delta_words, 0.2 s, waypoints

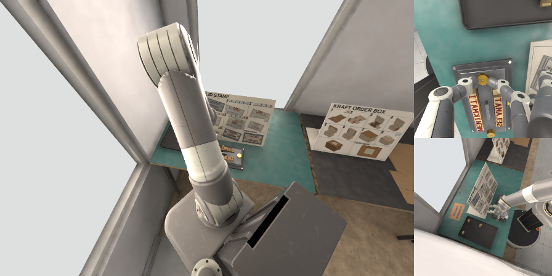R -5 782 482, 0 100 -1, 37 0 93, 17, tips 0 -22 175, 30 116 164, 0 19 177, -30 116 164. Base. Head -42 54. Camera 828, 0 81 59, 100 0 0

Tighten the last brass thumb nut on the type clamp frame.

R left 3 down 2 away 1 cw 11 close 16t500525488i500492505m500459477r500492505 B500500500
